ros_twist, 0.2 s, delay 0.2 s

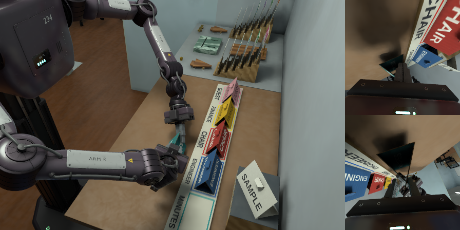R 538 28 85, -12 87 -48, -97 -1 24, 31. L 541 99 58, 35 -72 -60, 86 1 50, 1. Base. Camera 728 -550 783, -24 71 -66, 94 33 0

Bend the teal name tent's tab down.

right_twist: {linear: {x: 0.011, y: 0.002, z: 0.015}, angular: {x: 0.00, y: 0.00, z: 0.00}}
right_gripper: {position: 0.030}
left_twist: {linear: {x: 0.011, y: 0.002, z: 0.015}, angular: {x: 0.00, y: 0.00, z: 0.00}}
left_gripper: {position: 0.000}
cmd_vel: {linear: {x: 0.000, y: 0.000}, angular: {z: 0.00}}
